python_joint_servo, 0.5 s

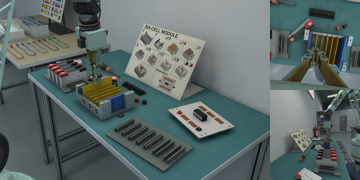R joints 59 22 117 -3 38 32, 355 -560 114, 0 -7 -100, -100 -4 0, 2. Torso joints 10. Camera -680 3 668, 71 -53 -46, -60 -80 0
arm.servo_j([1.026, 0.381, 2.038, -0.056, 0.667, 0.552])
arm.gripper.move(0.002)
torso.move(0.010)

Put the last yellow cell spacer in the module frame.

arm.servo_j([1.046, 0.416, 2.002, -0.003, 0.717, 0.491])
arm.gripper.move(0.000)
